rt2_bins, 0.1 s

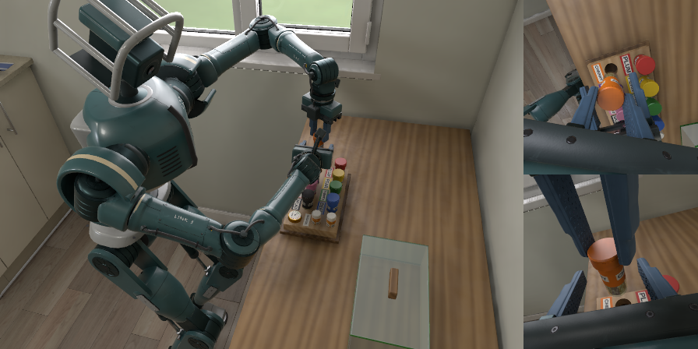R 430 278 937, 0 94 -34, 100 0 -1, 72. L 434 278 983, -2 1 -100, 86 -51 -2, 36. Base. Camera 578 -738 1752, -23 71 -67, 96 27 -5

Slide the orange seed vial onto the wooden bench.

0 129 129 130 128 128 128 144 128 128 128 128 128 128 255 128 128 128
